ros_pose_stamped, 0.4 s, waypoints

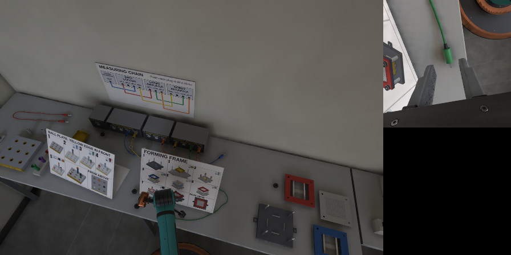R 361 43 81, 0 0 -100, -96 27 0, 34. Base. Camera 63 -48 1268, 57 -3 -82, -3 -100 1
pose: {position: {x: 0.3606, y: 0.0427, z: 0.0810}, orientation: {x: 0.605, y: -0.796, z: 0.001, w: 0.000}}
gripper: {position: 0.0344}
base: {forward: 0.0000, left: 0.0000, turn_left: 0.000}

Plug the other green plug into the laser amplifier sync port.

pose: {position: {x: 0.3615, y: 0.0486, z: 0.0154}, orientation: {x: 0.606, y: -0.796, z: 0.001, w: 0.001}}
base: {forward: 0.0002, left: -0.0001, turn_left: 0.000}
